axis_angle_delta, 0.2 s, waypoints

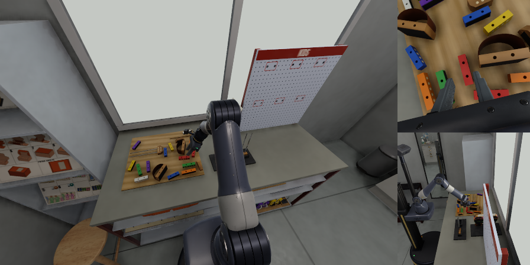R 585 91 88, 4 50 -87, 100 -8 0, 36. Base. Head -12 43. Camera 23 137 781, 72 -15 -68, -20 -98 0

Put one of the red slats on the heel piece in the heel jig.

position: 0.2 0.3 -4.5
base: 0.0 -0.1 0.0
head: 0.4 0.1
